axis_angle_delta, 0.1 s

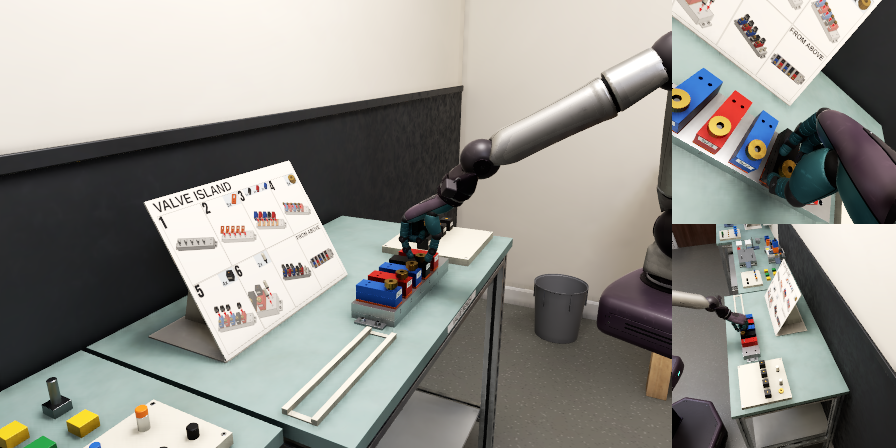R 421 371 89, 0 0 -100, 92 39 0, 13, tips 16 27 124, 15 68 125, 7 43 74, -10 40 66, -21 39 59. Base. Camera -296 1109 472, 77 -56 -29, -60 -80 -3

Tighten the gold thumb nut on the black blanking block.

position: 0.0 -3.8 0.0; rotation: 0.89 0.45 0.11 0.1; gripper: 1.4; thumb: -0.2 -0.1 0.0; index: 0.0 0.0 0.0; middle: 0.0 0.0 0.0; ring: 0.0 0.0 0.0; little: 0.0 0.0 0.0
base: 0.0 0.0 0.0
